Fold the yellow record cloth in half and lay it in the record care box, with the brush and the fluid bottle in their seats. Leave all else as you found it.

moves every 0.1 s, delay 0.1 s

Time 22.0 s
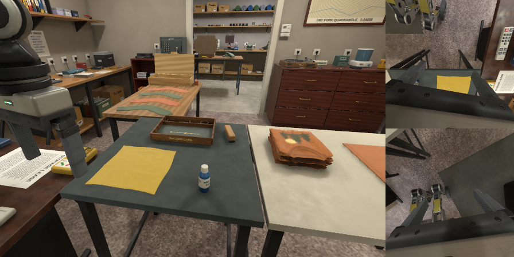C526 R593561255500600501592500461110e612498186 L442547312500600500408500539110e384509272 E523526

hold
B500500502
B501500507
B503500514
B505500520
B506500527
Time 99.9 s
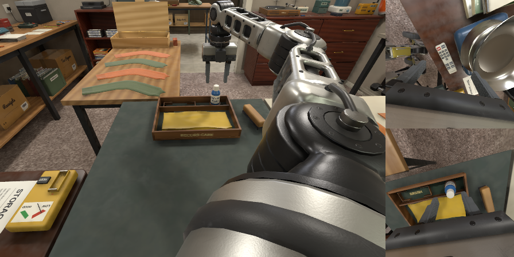C539 R522573410500600500600500504055e553529346 L407556215489599508415486552110e405524143 E441539

R515500491501497500504
R519500489501497500500
R519500488500497500500
R520500486499496500500
R523500485500496500500
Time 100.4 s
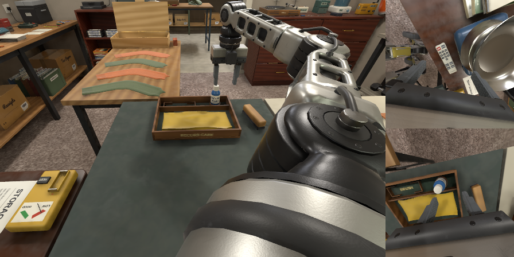C539 R531573405500600501600500509059e562530342 L407556215489599508415486552110e405524143 E441539

R525500485500496500500
R525500485499496500500
R524503484499496500503e519507484
R523507483500496500500e520509483
R521512485500496500496
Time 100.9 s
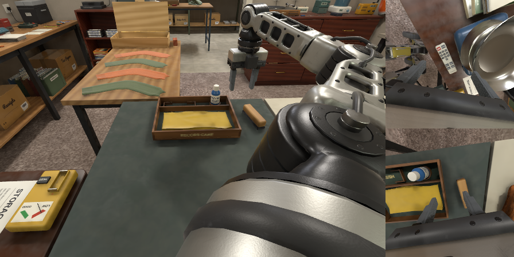C539 R544574396500600501599500517062e574533334 L407556215489599508415486552110e405524143 E441539

R520515487500496499500
R518516488500497500500
R515516488500497500500
R513516490499497500500
R511514492
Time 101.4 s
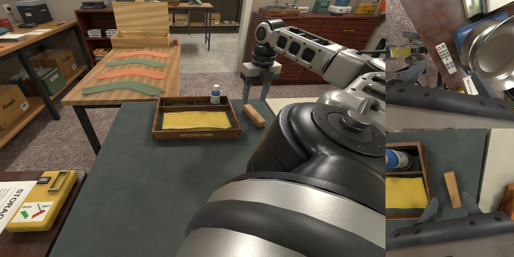C539 R554583389500600501597500524058e583536324 L407556215489599508415486552110e405525143 E441539

R507508495500499500500
hold
hold
hold
R500504500500500500497
R501509500500500500490
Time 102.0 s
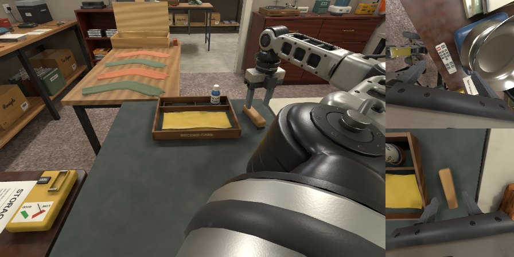C539 R556586387500600501597500525058e585536322 L407556215489599508415486552110e405525143 E441539

R501512500500500500495
R500512501
R500513501500501500496
R501513501500500500492
R501512501
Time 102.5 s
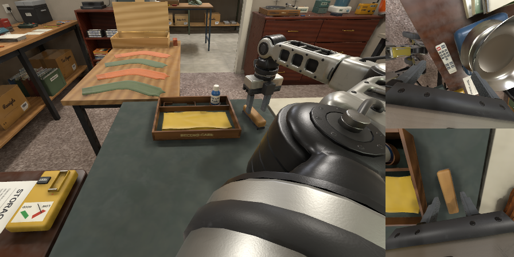C539 R556592388500600501597500524047e585537322 L407556215489599508415486552110e405525143 E441539

R501509501499500500500
R500505501
hold
hold
R500500499500500500492
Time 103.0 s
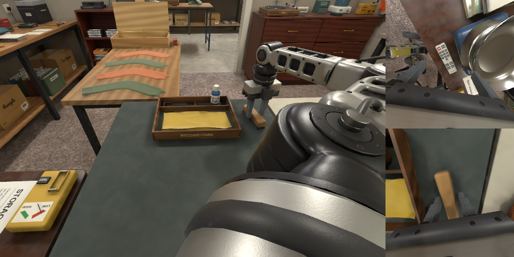C539 R557596388500600500597500525042e585537322 L407556215489599508415486552110e405525143 E441539

hold
hold
hold
R500500500500500500466
hold
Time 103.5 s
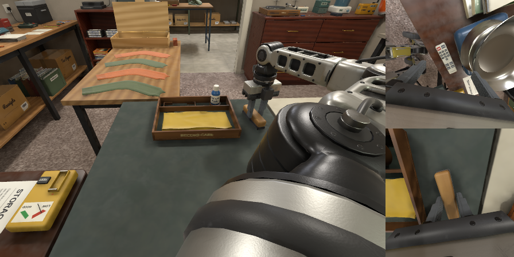C539 R557596388500600500597500525029e585537322 L407556215489599508415486552110e405525143 E441539

hold
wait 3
R500496501e500504499
R501492501
R501490501501500501500
R500489500
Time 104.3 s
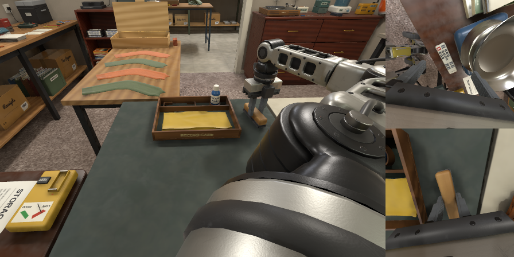C539 R557594388500600500597500525029e585538322 L407556215489599508415486552110e405525143 E441539

R499488500500499500500
R498489499500498499500
R498490499500498500500
R499490499500498500500
R498490499500498500500
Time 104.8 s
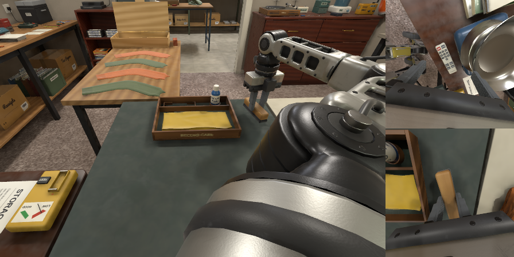C539 R556588388499600501596500527029e585537322 L407556215489599508415486552110e405525143 E441539

R497491500500497500500
R497493500500497500500
R497495499500496500500
R493495498500494500500
R489494498500492500500
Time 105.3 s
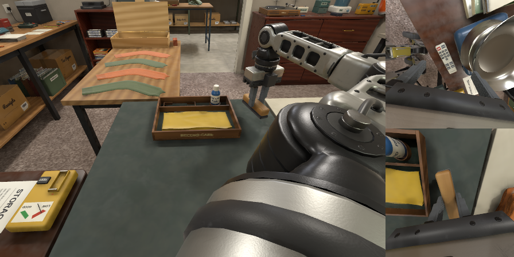C539 R555584387499600501594500534029e585536322 L407556215489599508415486552110e405525143 E441539

R485494498500490500500
R482494497500488500500
R478495497500486500500
R475495497500484501500
R473496497500483501500
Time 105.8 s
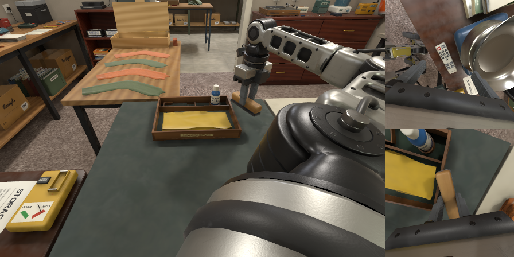C539 R545581386499600501584500554029e583535325 L407556215489599508415486552110e405525143 E441539

R472497498500483500500
R472498499500483500500
R472499500500483500500
R473500502500485500500
R473500504500486500500
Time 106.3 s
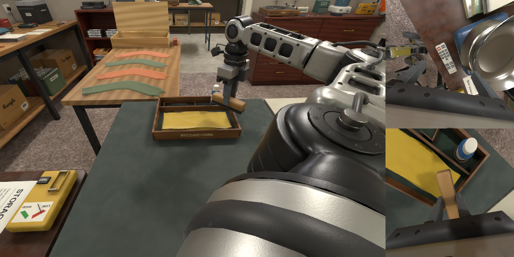C539 R529580385499600500562500579029e577534331 L407556215489599508415486552110e405525143 E441539

R473500506500486500500
R473500507500487500500
R472500508500487500500
R471499509501487501500
R471499510501487501500
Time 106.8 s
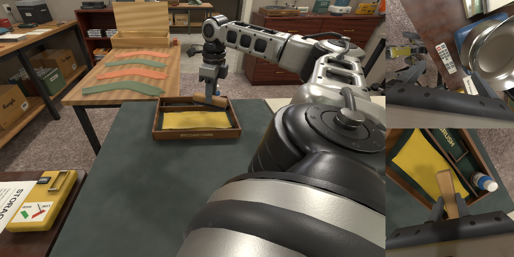C539 R514580389499600500539501592029e567532339 L407556215489599508415486552110e405525143 E441539

R473501510500487500500
R474502510500489500500
R474502509500490500500
R477502508500490500500
R481502508501492500500
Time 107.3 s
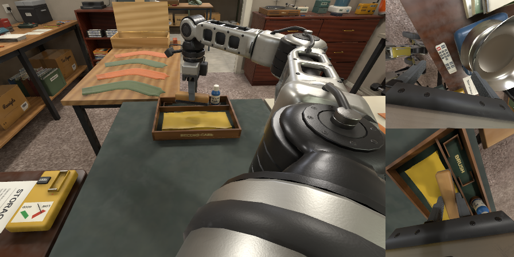C539 R499580395499600499518501598029e553530346 L407556215489599508415486552110e405525143 E441539

R485502508501493500500e484496505 Le500501500
R488502508500494500500
R490502509500495500500
R492504509500495500500
R491503510501496500500
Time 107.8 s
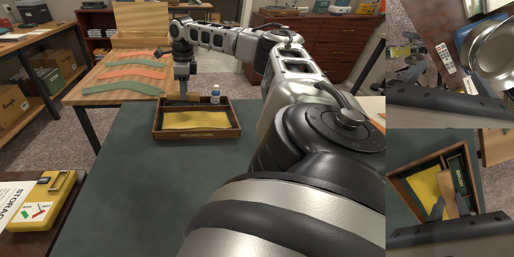C539 R492582399499600499506501600029e544529349 L407556215489599508415486552110e405525143 E441539

R491503510501496500500
R494504510500496500500
R496504511500497500500
R496503511500498500500
R497503510500498500500
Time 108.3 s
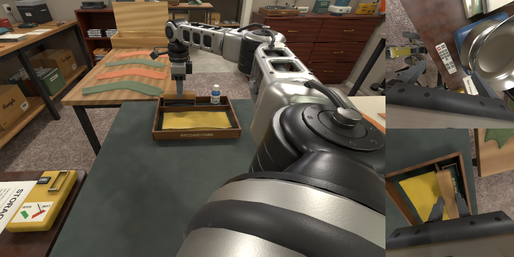C539 R488584405499600499499501600029e536529350 L407556215489599508415486552110e405525143 E441539

R498503509
R498503508501499500500
R499501505
hold
hold
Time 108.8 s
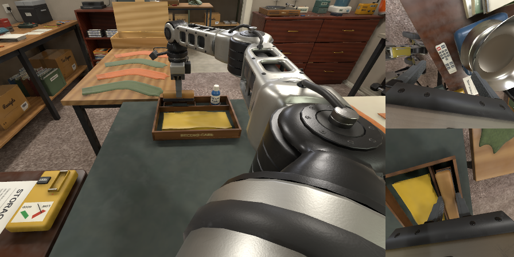C539 R487586409499600500497500600029e530530351 L407556215489599508415486552110e405525143 E441539

hold
R500500500
R500502500
R501504499499499500500
R501505499
R501505499
R500505500
